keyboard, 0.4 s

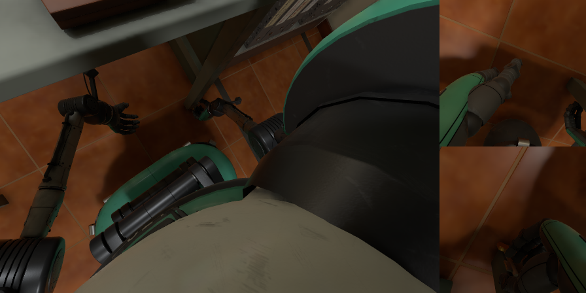R 201 865 260, -39 66 64, 18 74 -65, 23, tips 15 28 124, 21 66 125, 4 65 126, -12 66 121, -28 69 109. L -42 696 142, 90 42 5, 42 -91 3, 0, tips 65 -96 79, 23 -80 105, 5 -84 111, -13 -79 106, -32 -69 91. Base. Head -40 62. Camera 949, 33 94 6, 94 -33 0

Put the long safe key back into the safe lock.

R> f6 s1
